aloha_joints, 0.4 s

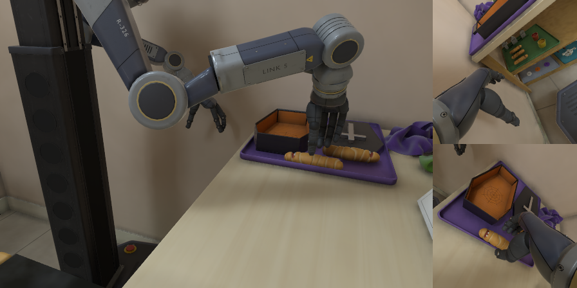R joints 6 37 -20 70 40 -91 -60, 523 -68 856, -2 -11 -99, 20 97 -11, 49, tips 15 15 125, 21 78 126, 4 79 125, -13 79 122, -28 81 109. L joints 0 -54 19 119 40 -35 -39, 209 260 762, 0 0 -100, -100 9 0, 96, tips 15 12 123, 21 -106 124, 4 -106 125, -13 -107 122, -28 -104 102. Torso joints 609. Base. Camera 423 -705 1102, -16 91 -38, 98 18 2
[0.004, -0.949, 0.324, 2.076, 0.706, -0.604, -0.677, 1.00, 0.015, 0.012, 0.123, 0.021, -0.106, 0.124, 0.004, -0.106, 0.125, -0.013, -0.107, 0.122, -0.028, -0.104, 0.102, 0.096, 0.643, -0.353, 1.230, 0.690, -1.580, -1.050, 0.51, 0.015, 0.015, 0.125, 0.021, 0.078, 0.126, 0.004, 0.079, 0.125, -0.013, 0.079, 0.122, -0.028, 0.081, 0.109, 0.609, 0.000, 0.000, 0.000]

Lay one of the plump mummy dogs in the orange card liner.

[0.004, -0.949, 0.324, 2.076, 0.706, -0.604, -0.677, 1.00, 0.015, 0.012, 0.123, 0.021, -0.106, 0.124, 0.004, -0.106, 0.125, -0.013, -0.107, 0.122, -0.028, -0.104, 0.102, 0.096, 0.638, -0.356, 1.212, 0.682, -1.564, -1.051, 0.51, 0.015, 0.015, 0.125, 0.021, 0.078, 0.126, 0.004, 0.079, 0.125, -0.013, 0.079, 0.122, -0.028, 0.080, 0.109, 0.609, 0.000, 0.000, 0.000]
